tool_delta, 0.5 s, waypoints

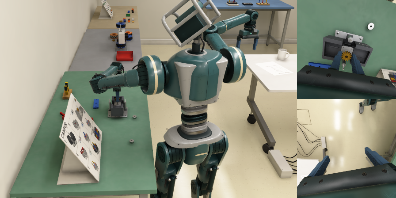R 619 650 1928, 0 100 0, -94 0 -33, 110. L -182 940 1797, 0 100 0, 6 0 -100, 30. Base. Camera 1046, 1 46 89, 100 -1 0

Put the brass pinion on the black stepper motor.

R500500500 L497501504500500500485 B500500500
